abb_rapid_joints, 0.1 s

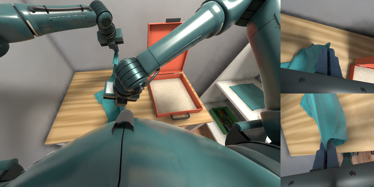R joints 114 13 -110 127 -107 54 125, 331 59 201, 29 34 -89, 0 -94 -35, 3. L joints 105 17 -105 73 83 -64 -119, 643 60 258, 51 -7 -86, 0 -100 7, 3. Torso joints 415. Base. Camera 103 -10 535, 60 -8 -80, -13 -99 0
T_ROB_R: MoveAbsJ [113.6,12.8,-109.6,126.8,-106.7,54.4,124.9], vmax, fine, tool0;
T_ROB_R: g_MoveTo 2.9;
T_ROB_L: MoveAbsJ [104.7,17.0,-105.1,72.9,82.6,-63.8,-118.9], vmax, fine, tool0;
T_ROB_L: g_MoveTo 3.1;
Set_torso [415.0];
Set_base [0.0,0.0,0.0];

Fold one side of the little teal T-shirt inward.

T_ROB_R: MoveAbsJ [113.7,11.5,-108.2,124.5,-106.6,52.5,125.6], vmax, fine, tool0;
T_ROB_R: g_MoveTo 5.2;
T_ROB_L: MoveAbsJ [105.8,19.4,-105.5,73.6,82.6,-65.0,-121.4], vmax, fine, tool0;
T_ROB_L: g_MoveTo 0.0;
Set_torso [413.7];
Set_base [0.0,0.1,0.0];
